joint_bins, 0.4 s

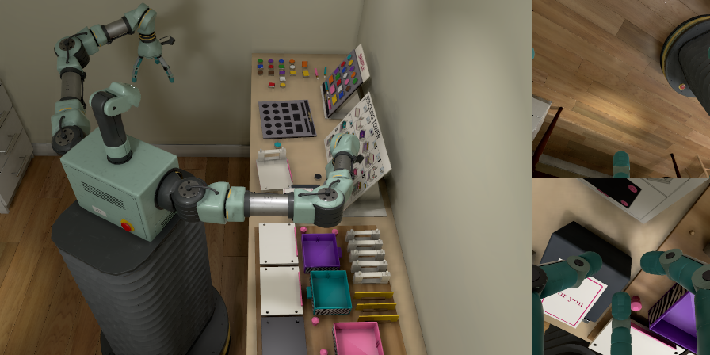R joints 98 70 -103 88 -114 93 -43, 492 -488 149, 10 5 -99, -85 -52 -12, 37, tips 0 -27 146, 23 13 146, -23 13 146. L joints 111 44 -99 75 -120 123 -101, 561 328 309, 0 0 -100, 0 -100 0, 142, tips 0 82 147, 71 -41 147, -71 -41 147. Torso joints 355. Base. Camera -588 -769 1391, 60 31 -74, 48 -88 2

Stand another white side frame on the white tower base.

133 146 118 92 136 131 74 68 128 128 128 128 128 128 128 128 128 129 127 128 127 128 129 127 255 128 128 128 128 128 128 128 128 128 126 128 128 128
